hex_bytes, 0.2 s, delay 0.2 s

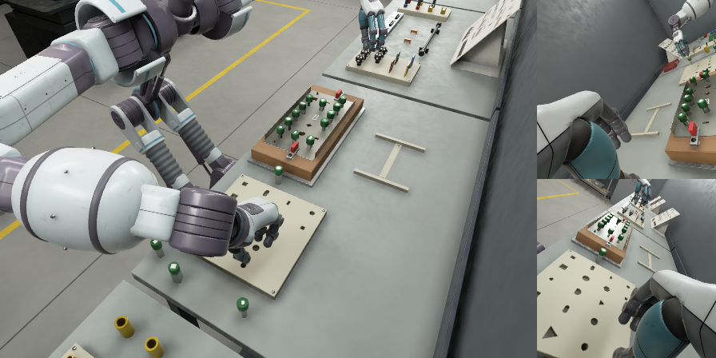R -30 601 400, 2 100 1, 62 -2 78, 35, tips 22 31 153, 34 85 154, 9 86 154. L 356 538 1198, 7 91 -40, -15 41 90, 50, tips 21 -23 154, 30 -93 154, 6 -93 154. Base. Camera 1567, 0 71 70, 100 0 0

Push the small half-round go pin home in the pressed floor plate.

75468D8A080880C7FFB5780080080080080080080080080080080080080080080095B800800800800800800800800800800800800
